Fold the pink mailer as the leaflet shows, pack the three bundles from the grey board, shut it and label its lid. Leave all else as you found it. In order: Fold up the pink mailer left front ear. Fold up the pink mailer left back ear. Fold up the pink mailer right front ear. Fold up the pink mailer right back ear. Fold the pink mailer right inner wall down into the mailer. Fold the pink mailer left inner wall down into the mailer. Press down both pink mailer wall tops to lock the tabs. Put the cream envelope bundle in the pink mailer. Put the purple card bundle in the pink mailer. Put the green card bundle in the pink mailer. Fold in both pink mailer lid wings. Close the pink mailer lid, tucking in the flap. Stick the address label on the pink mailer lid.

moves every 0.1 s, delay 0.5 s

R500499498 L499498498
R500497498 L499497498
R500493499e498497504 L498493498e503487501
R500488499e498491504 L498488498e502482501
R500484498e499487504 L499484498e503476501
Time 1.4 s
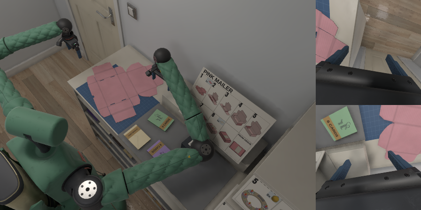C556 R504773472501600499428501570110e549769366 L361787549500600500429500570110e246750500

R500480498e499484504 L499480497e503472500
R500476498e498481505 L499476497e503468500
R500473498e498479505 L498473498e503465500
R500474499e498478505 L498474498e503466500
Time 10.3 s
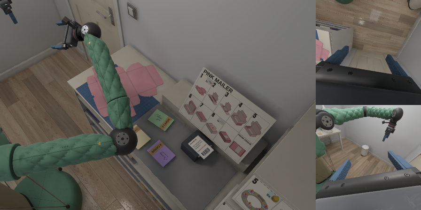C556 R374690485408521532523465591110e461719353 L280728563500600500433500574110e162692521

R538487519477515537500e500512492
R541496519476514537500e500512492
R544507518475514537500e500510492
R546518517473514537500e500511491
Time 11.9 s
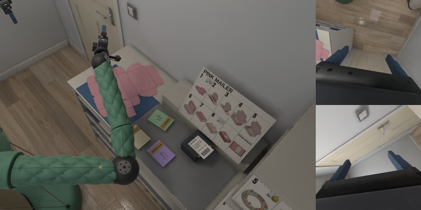C556 R427714503491517598467593481110e463729329 L280728563500600500433500574110e162692521

R515535467478510509500e499506498
R515532466479509508500e499505499
R513528466481509507500e499505498
R511524467482508506500e499506499
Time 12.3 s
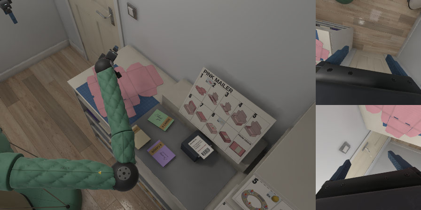C556 R435741490498557582436562455110e462732323 L280728563500600500433500574110e162693521

R510520468482508505500e499506502
R508518469484507505500e499506501
R507516470485506504500e499506501
R506512472487505504500e499505501
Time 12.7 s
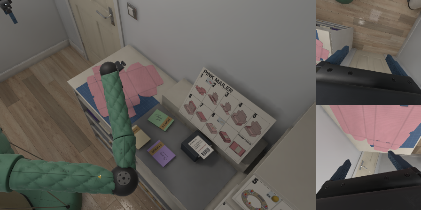C556 R441756476499579561422538450110e462734319 L280728563500600500433500574110e162693521

R505509475488504503500e500502501
R504507477489504503500e500502503
R502506480490503503500e500503502
R502504483492503502500e500503503
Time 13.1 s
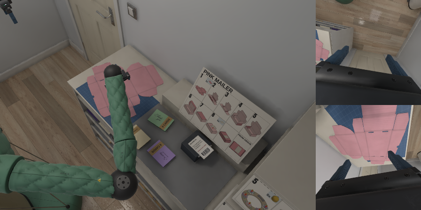C556 R445765463498592540414519452110e461736316 L280728563500600500433500574110e162693521

R502503485493502501500e500503503
R501502488495502501500e499505505
R501501491497501501500
R500501494498500501500
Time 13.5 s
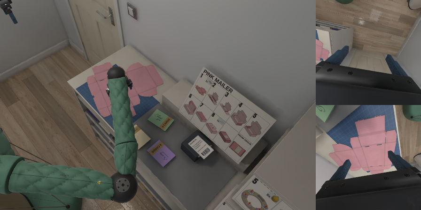C556 R447769453495597524411506455110e461737314 L280728563500600500433500574110e162693521

R500500497499500500500
hold
hold
hold
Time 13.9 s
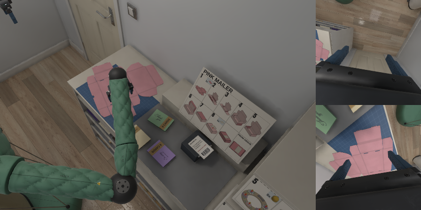C556 R447771448493598517409501458110e460737313 L280728563500600500433500574110e162692521

hold
R499497497
hold
hold
hold
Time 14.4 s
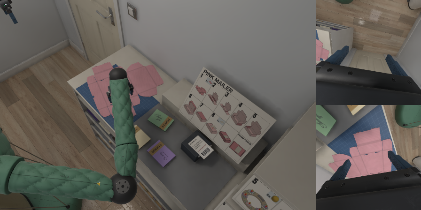C556 R447771447493599516409501458110e461737313 L280728563500600500433500574110e162693521

hold
L498500498
L499502498499500499500
L499506498497500497500e501496500
L499509498496499496500e501498500
L500512498495499495500e500496499
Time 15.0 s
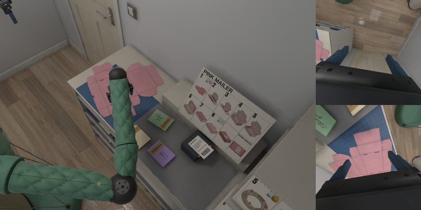C556 R447771447493599516409501458110e461737313 L280728563500600500433500574110e162693521

L502515498494499494500e499497499
L504517497494499493500e501503501
L506520496493499492500e503515504
L509522496492500492500e503526506
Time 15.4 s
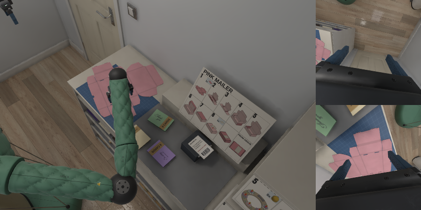C556 R447771447493599516409501458110e461737313 L281731563503600496433505574110e162696521

L512523495491500491500e505538509
L517526494490500490500
L521525494490500489500e511554513
L524526492490500489500e514554512
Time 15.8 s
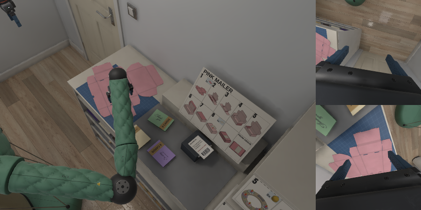C556 R447771447493599516409501458110e461737313 L284739563514598486433520571110e161697520

L528523491490499489500e517552512
L532522490490500489500e520547513
L534520490491500490500e523543513
L536518489491500491500e526539514
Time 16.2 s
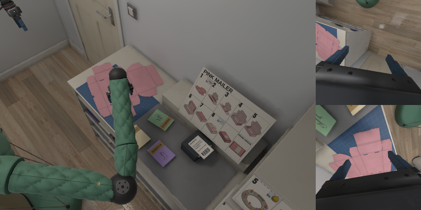C556 R447771447493599516409501458110e461737313 L291749562526593473436537568110e162705522

L537517488491501491500e526535513
L537514488492501491500e528532513
L536512488492500492500e527526512
L537511487492500493500e530524513
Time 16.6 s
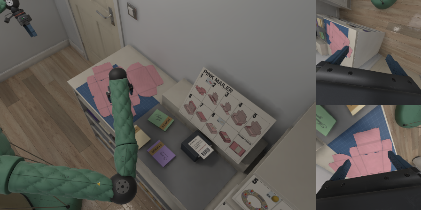C556 R447771447493599516409501458110e461737313 L306761559541581458445559559110e169724527

R500499498 L534509488494500494500e529521512
L532508488495500494500e528518511
L530506488495500495500e527516510
L526504489496500496500e525513509
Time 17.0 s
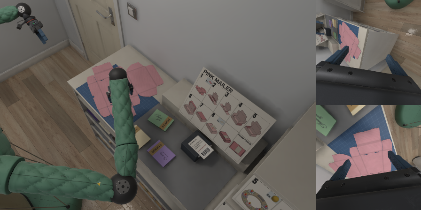C556 R447771447493599516409501458110e461737313 L323769554550568447454573550110e179735532

L522503490496500497500e522511508
L518502492497501498500e520510507
L514501493498501498500e518508506
L510500495e513507504
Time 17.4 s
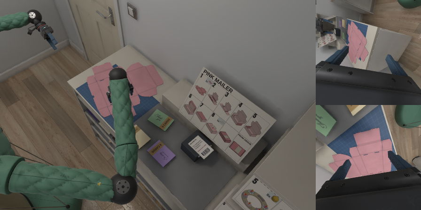C556 R447771447493599516409501458110e461737313 L337773549555559441460581543110e188741535

L505499497e510506503
L501498498
hold
hold
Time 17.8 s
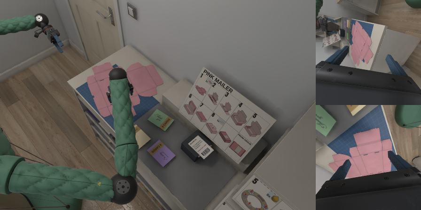C556 R447771447493599516409501458110e461737313 L345775546556554437463584540110e193743537

hold
hold
L500498498
L499497497
hold
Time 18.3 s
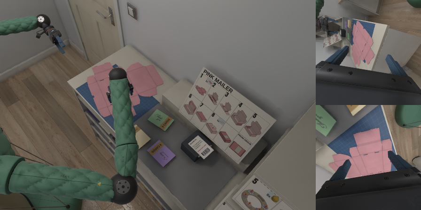C556 R447771447493599516409501458110e461737313 L347775545557553437464585539110e195743538

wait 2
R500510499500500500490 L498498500500500499460
R499524499 L496498501500500499460
R499536499 L493498502500500500460
R499543499 L491498503500500500460
